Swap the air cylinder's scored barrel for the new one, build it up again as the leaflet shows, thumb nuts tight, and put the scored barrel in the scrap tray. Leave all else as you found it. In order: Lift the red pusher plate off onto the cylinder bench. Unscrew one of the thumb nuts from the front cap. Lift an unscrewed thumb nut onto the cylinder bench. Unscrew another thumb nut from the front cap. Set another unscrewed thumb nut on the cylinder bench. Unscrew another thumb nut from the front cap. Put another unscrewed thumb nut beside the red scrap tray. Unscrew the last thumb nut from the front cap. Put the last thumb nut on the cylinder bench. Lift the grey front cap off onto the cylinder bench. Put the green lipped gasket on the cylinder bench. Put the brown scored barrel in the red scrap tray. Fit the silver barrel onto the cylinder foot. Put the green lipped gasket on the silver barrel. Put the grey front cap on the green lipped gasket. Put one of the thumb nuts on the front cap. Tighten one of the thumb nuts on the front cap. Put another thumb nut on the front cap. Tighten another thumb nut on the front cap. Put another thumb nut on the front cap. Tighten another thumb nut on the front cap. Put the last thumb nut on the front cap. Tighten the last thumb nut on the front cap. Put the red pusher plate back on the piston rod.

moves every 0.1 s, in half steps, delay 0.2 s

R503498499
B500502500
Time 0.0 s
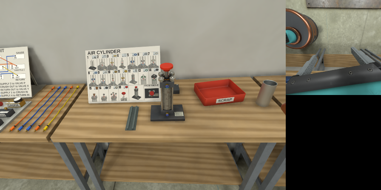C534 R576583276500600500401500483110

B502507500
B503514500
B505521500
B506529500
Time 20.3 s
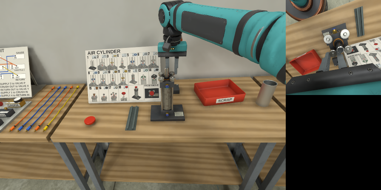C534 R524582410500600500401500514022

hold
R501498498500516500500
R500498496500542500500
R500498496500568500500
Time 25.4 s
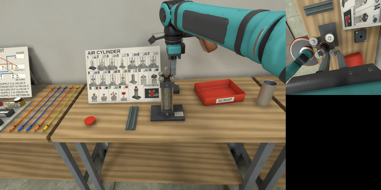C534 R525582409500600500485500599023

R497498501502352501500
R497498501502352501500
R497498498500352500500
R497498498500366500490
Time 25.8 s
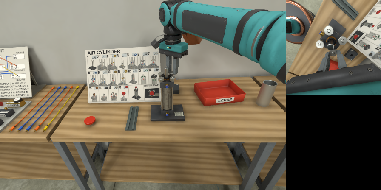C534 R525582410500600500417500555022

R499498497499442502500
R502498497499532502510
R505498496499604502506
R506498494500638500500
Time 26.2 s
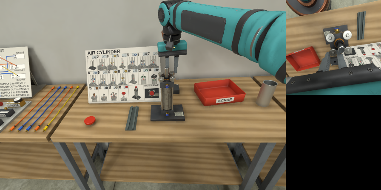C534 R524582410500600500400500499022

R506498494500648500500
R505498496500650500500
R505498496500648500500
R503498495500648500500
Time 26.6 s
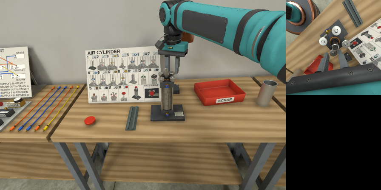C534 R525582409500600500425500566028

R501498494498648499500
R501498494498634499497
R500498496498558499500
R501498498500468500493
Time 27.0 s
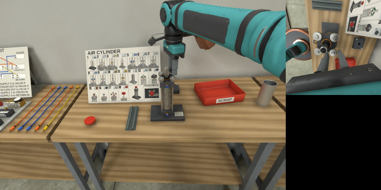C534 R525582409500600501498499600028

R502496501500396500500
R501496503500362500500
R499496502500352500500
R497498501500350500494
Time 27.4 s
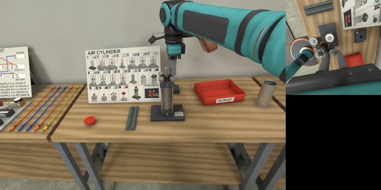C534 R525582409500600500486500599023

R497498501502350501500
R496498500502350501500
R497498498502350501500
R497498498500366500490
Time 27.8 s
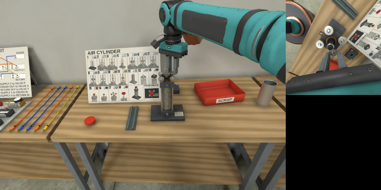C534 R525582410500600500417500556022

R499498497499444502500
R503498495499534502510
R505498496499604502506
R506498494500636500500
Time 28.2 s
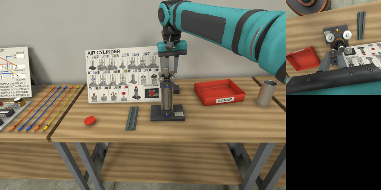C534 R524582410500600500400500499023

R505498496500646500500
R505498496500648500500
R503498495500650500500
R503498495500650500500
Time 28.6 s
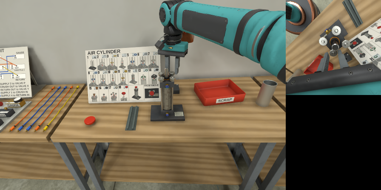C534 R525582409500600500425500566028

R501498494498650499500
R501496494498634499497
R502496497498556499500
R501498498500466500493
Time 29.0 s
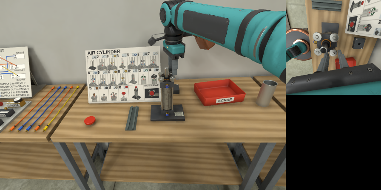C534 R525582409500600501498499600027

R502498501500394500500
R501498503500362500500
R499498502500352500500
R497498501500350500494
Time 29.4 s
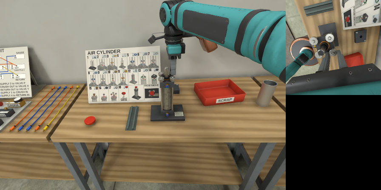C534 R525582409500600500485500599023

R497498501502350501500
R496498500502350501500
R497498498502350501500
R497498498500366500490
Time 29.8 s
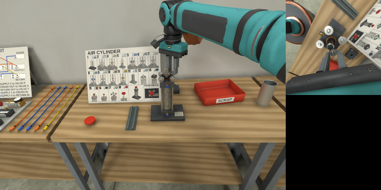C534 R525582410500600500417500556022

R499498497499442502500
R503498495499532502510
R505498496499602502506
R506498494500636500500
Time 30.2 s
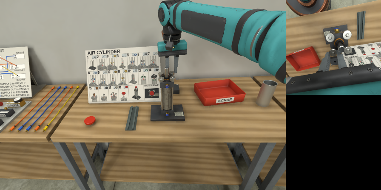C534 R524582410500600500400500500023

R505498496500646500500
R505498496500650500500
R503498495500650500500
R503498495500650500500
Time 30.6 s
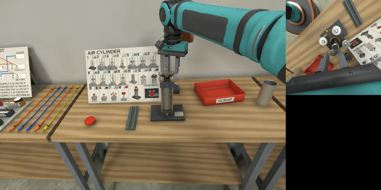C534 R525582410500600500425500566028

R501498494498648499500
R501498494498634499497
R502498497498556499500
R501498498500466500493
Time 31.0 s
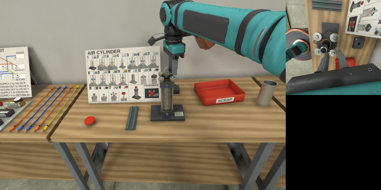C534 R525582409500600501498499600027

R502498501500396500500
R501498503500364500500
R499498502500352500500
R497498501500348500494
